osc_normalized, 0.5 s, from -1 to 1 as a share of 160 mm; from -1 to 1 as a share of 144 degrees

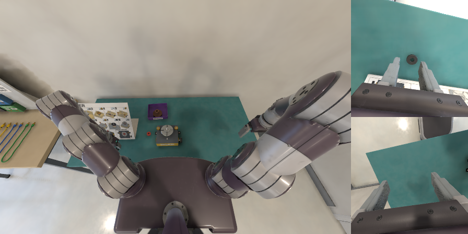R 266 -391 306, 0 0 -100, 0 100 0, 94. L 287 425 48, 0 0 -100, -3 100 0, 44. Base. Head 0 57. Camera 11 2 865, 54 0 -84, 0 -100 0

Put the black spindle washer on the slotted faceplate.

[0.000, 0.000, 0.000, 0.000, 0.000, 0.000, -1.00, -0.009, 0.029, -0.124, 0.001, 0.001, -0.001, 0.07, 0.000, 0.000, 0.000, 0.000, 0.000]
